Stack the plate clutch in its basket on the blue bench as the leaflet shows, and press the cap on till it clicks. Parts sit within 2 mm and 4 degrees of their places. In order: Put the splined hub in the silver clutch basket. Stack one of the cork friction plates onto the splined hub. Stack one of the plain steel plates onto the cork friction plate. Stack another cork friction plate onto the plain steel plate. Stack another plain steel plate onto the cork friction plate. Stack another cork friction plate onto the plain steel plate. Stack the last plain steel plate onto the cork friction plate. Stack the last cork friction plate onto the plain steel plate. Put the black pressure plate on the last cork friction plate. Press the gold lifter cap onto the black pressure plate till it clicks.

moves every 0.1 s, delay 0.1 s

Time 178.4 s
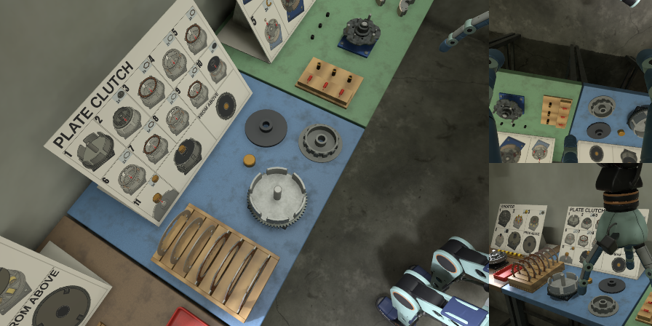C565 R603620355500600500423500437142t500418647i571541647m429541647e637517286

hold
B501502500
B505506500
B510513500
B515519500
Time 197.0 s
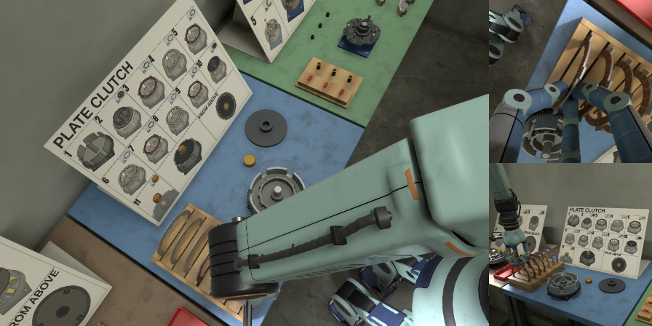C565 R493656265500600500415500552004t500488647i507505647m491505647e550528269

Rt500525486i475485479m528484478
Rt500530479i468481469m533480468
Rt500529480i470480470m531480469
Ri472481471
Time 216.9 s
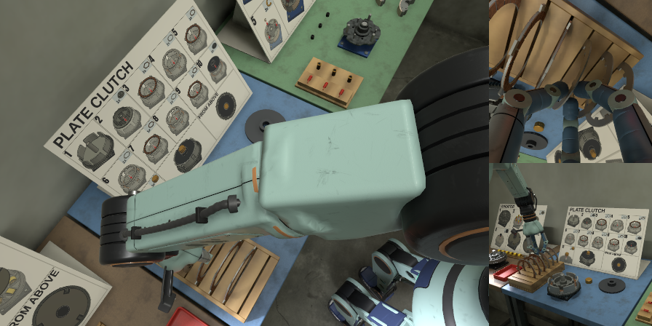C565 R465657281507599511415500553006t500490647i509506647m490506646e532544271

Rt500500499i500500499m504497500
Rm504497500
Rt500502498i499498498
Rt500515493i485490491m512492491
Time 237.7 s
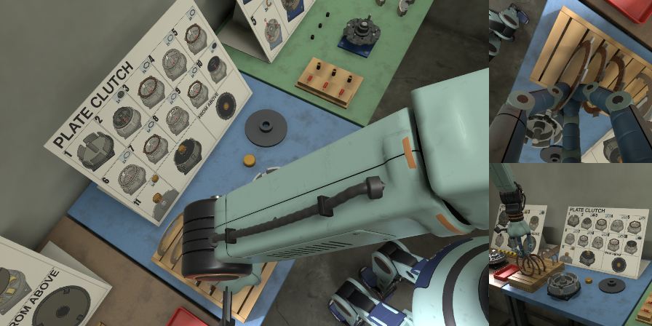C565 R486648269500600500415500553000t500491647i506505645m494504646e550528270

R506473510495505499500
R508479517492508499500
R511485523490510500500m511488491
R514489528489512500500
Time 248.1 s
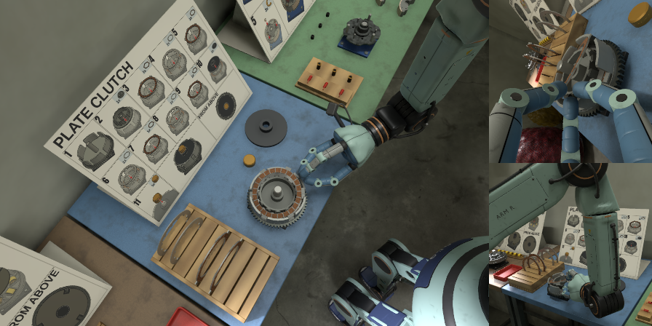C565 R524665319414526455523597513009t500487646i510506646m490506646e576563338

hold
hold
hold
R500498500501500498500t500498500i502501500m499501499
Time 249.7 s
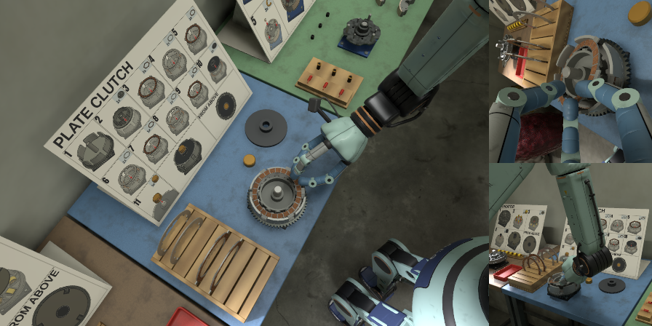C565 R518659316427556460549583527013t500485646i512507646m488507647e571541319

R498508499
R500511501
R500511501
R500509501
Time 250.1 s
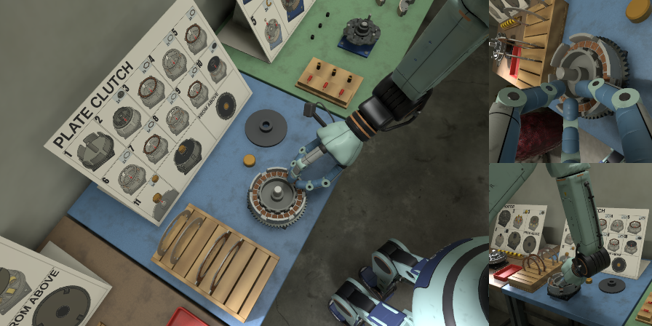C565 R517663316428557460550582527013t500485646i512507646m488507647e569543321

R501507501
R501505501
R501504501
hold
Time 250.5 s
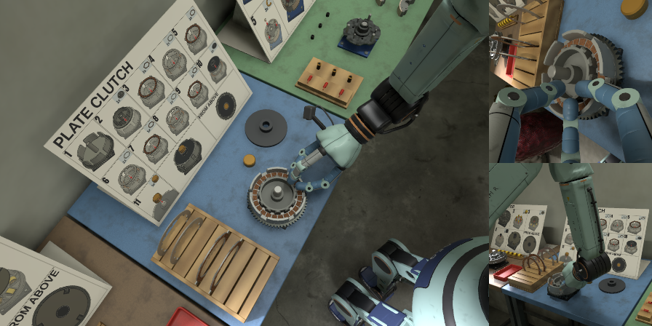C565 R518666317428557460550582528013t500485646i512507646m488507647e569546323

hold
hold
R500496500502498499500t500497500i503502500m497502500
R500490500504495499500
R500485499505491499500
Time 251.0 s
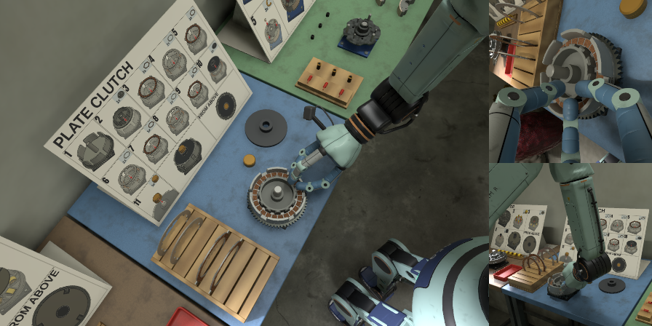C565 R518665317429558460550581530016t500484646i514508646m487508647e569543321

R500482499507488499500
R498479499508486499500m499500500
R495478498509485499500
R490480496509484499500
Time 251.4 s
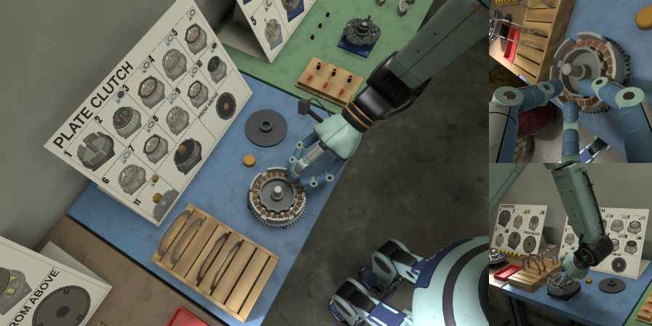C565 R518658316437563455545577545020t500482646i515509646m485509647e570537315

R485483493509483499500
R480487489509484499500
R477490487509484499500
R476491486509484499500
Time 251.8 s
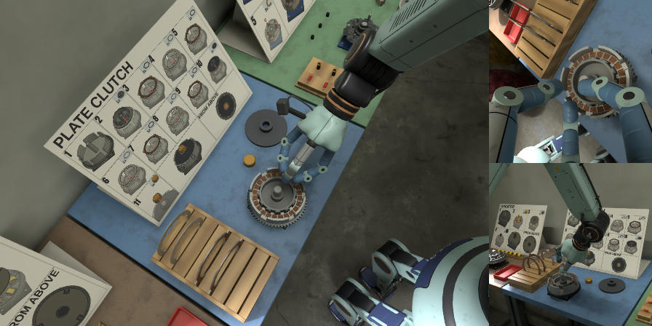C565 R511650312452572451532567567020t500482646i515509646m484509647e567531304

R476491486509485499500
R477492486509485499500
R477492486509484499500
R477492486509484499500
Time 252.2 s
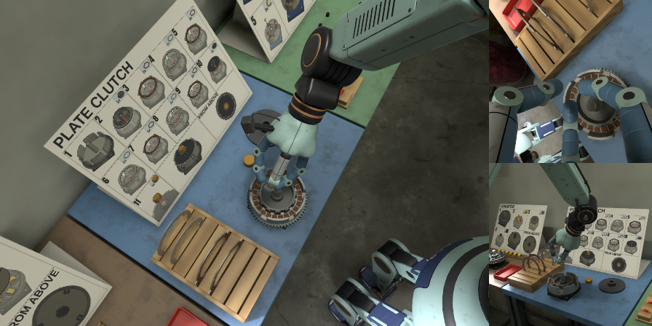C565 R500647307465580451515556581020t500482646i515509646m484509647e562530298

R477491486509484499500
R476491487509484499500
R475492487509485499500
R476493487509485499500
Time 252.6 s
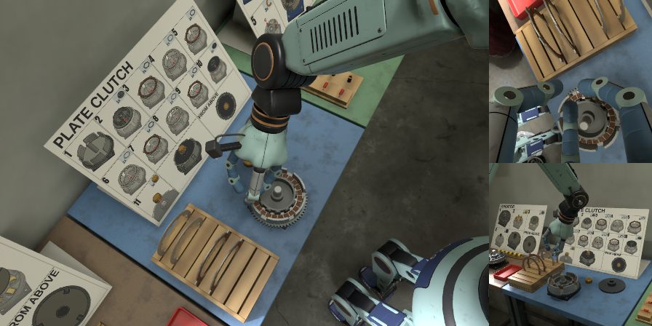C565 R490643301479587456495544590020t500482646i515509646m484509647e557531293

R477495487510484499500
R479498487509484500500
R480500487509484500500
R480501487509485499500
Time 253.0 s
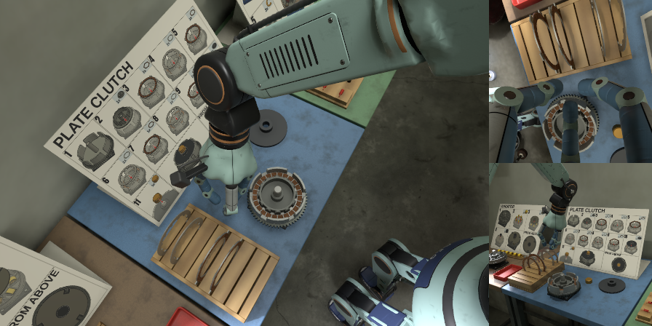C565 R481642296490593465474531591020t500482646i515509646m484509647e550533288

R479501486509485499500
R479502487510484499500
R481502488510484499500
R480502488509484499500
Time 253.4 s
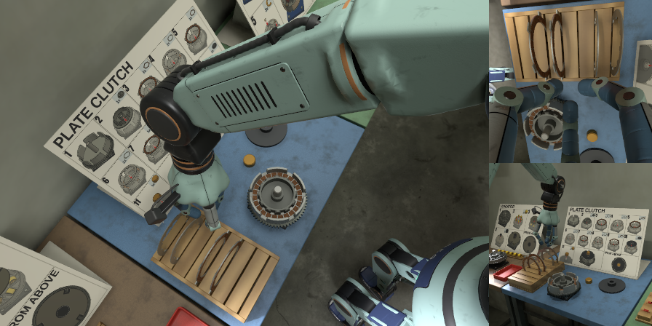C565 R472643291499597478453519586020t500482646i515509646m484509647e542537283

R480502487509484499500
R480502487509485499500
R481502487510485499500
R483505489510484500500
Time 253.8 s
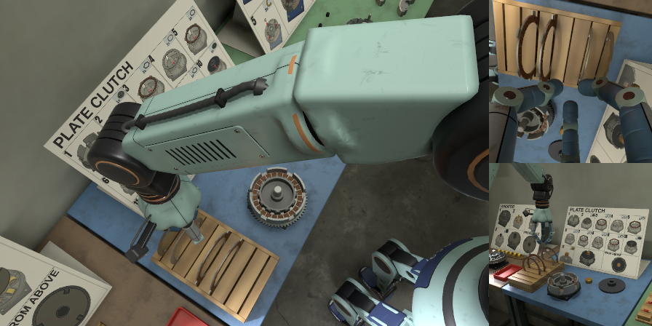C565 R463643287505600492434510574020t500482646i515509646m484509647e535542277

R486508490509484500500
R490509493508487499500
R494509496507489499500
R498509498505491500500
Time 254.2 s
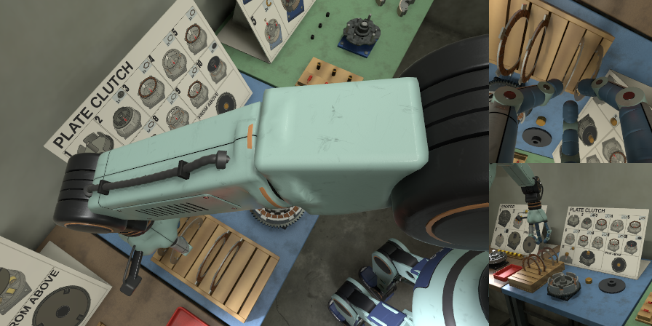C565 R457647284508600506419502559020t500482646i515509646m484509647e530546273

R500507499503494500500
hold
R500501500
hold
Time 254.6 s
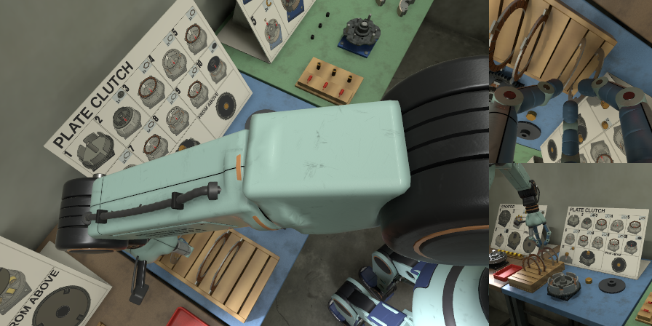C565 R457649283507599511415501553020t500482646i515509646m484509647e530547272

hold
R501503501
R502505502
R502508502
R502510502
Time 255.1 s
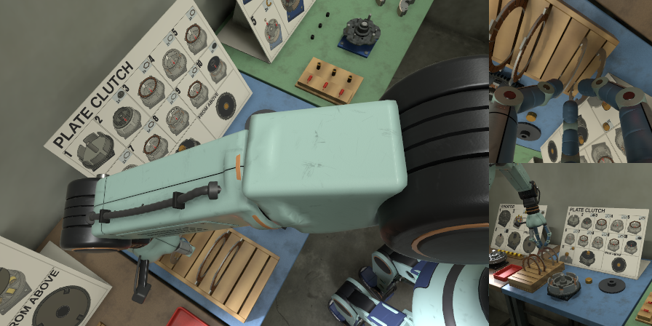C565 R458651284507599511415500553020t500482646i515509646m484509647e529547272

R502511502
R502510501
R501508501
R500505501
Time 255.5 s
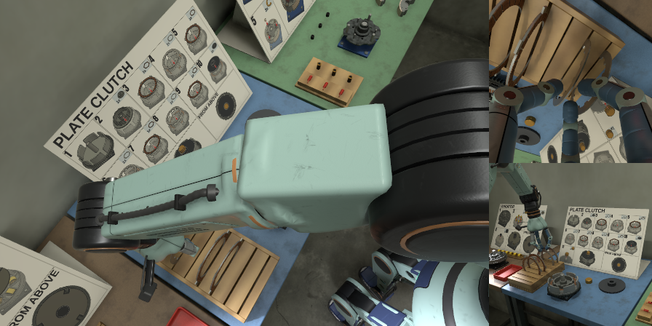C565 R459655284507599511415501553020t500482646i515509646m484509647e528549273

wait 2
R500500500
hold
Rt500505500i497498500m504497500
hold
Ri496498500m505497500
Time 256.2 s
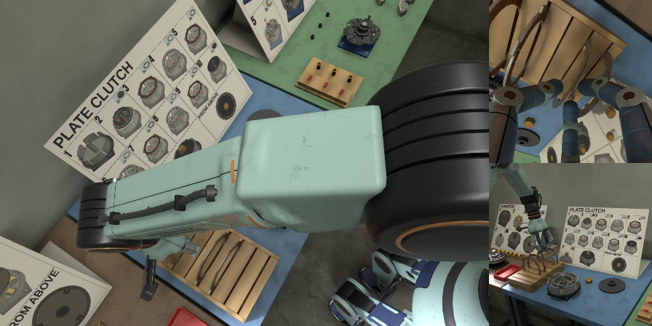C565 R458656285507599511415501553019t500483646i515509646m485509647e528549273

Rt500505500i496498500m505498500
Ri496498500m505498500
Rt500505500i496498500m505497500
Rt500505500i496497500m505497499
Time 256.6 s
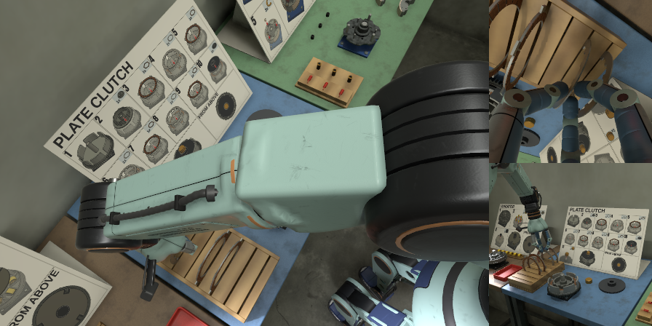C565 R458656285507599511415501553006t500490647i510506646m491506647e528549273

Rt500499500i496497500m500499499
Rt500499499i496497500
Rt500503499i498498499m502498499
Rt500510496i494496496m509495496
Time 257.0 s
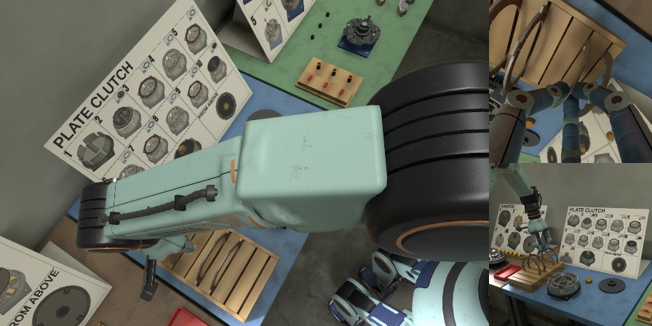C565 R458656285507599511415501553003t500489647i507505647m492505647e528549273

Rt500514494i489493492m515491492
Rt500516492i485490489m517489489
Ri485490489
Rt500514492m515489489
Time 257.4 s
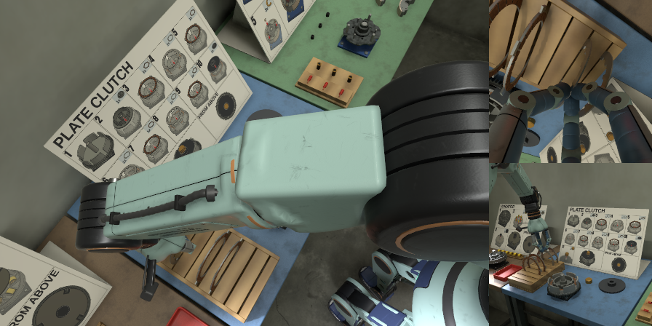C565 R458656285507599511415501553000t500492647i506505646m495505646e528549273

hold
Rm515488489
R500499500
R500493500
R500486500
R500478501
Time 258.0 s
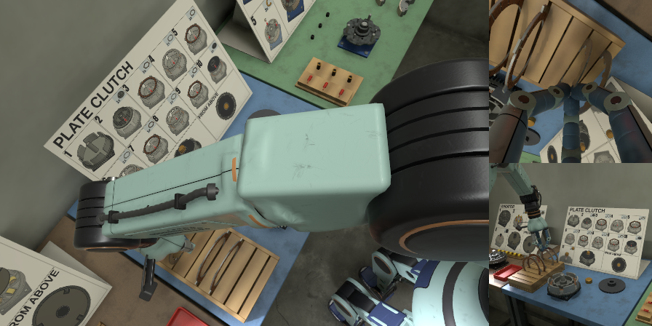C565 R458653285507599511415500553000t500492647i506505646m495504646e529548273

R500473502
R502469504499501500500
R504468507498503500500m514487489
R508473515495506500500
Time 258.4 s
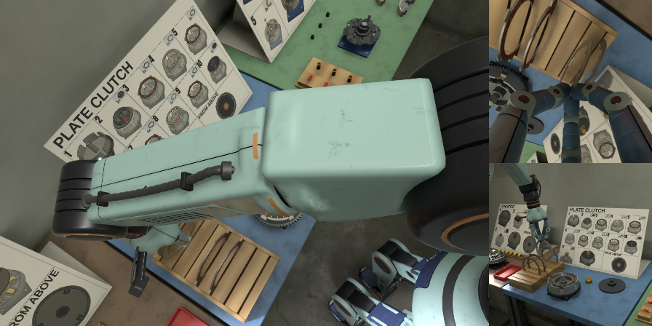C565 R459642286507599510416501554000t500492647i506504646m495504646e533544273

R512480523491509500500
R515486529489512500500m516490489
R516488531488513501500
R517489532487514501500
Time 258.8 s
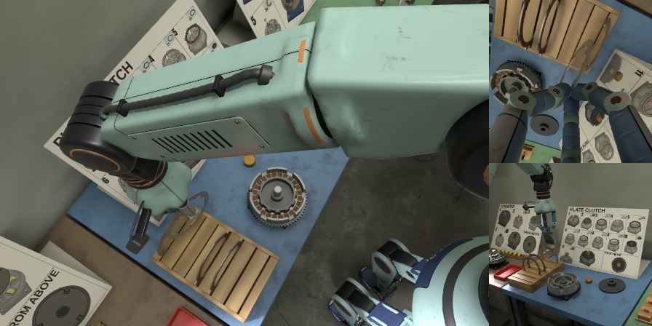C565 R466633297505600493426509567000t500492647i506504646m495505646e541538282

R518490532487514500500
R518493528488513500500
R518495523488513501500
R519500516487514501500
